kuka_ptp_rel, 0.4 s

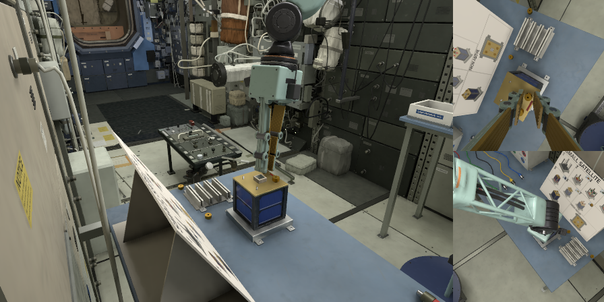R joints 25 42 97 21 35 28, 829 -303 976, 20 13 -97, -92 -33 -23, 25. Torso joints 152. Camera 1262 250 1327, -45 -79 -42, -87 50 -1

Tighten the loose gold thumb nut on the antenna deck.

PTP_REL {A1 -0.07, A2 -0.06, A3 0.18, A4 0.04, A5 -0.23, A6 -36.02}
